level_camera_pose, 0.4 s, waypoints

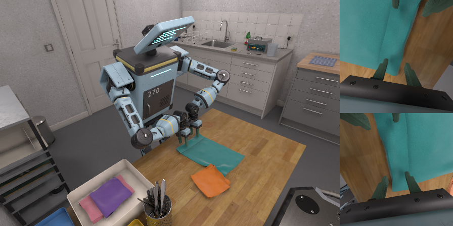R 56 861 951, 11 99 -10, 72 -15 -68, 46. L 143 861 1042, 11 99 -10, -72 14 68, 44. Base. Camera 1651, -2 54 84, 100 4 0
R514715488511599490572485432046 L536715510511599490428514568044 B500500500

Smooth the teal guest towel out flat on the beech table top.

R513721489510599490572486432045 L535721511510599491428513568040
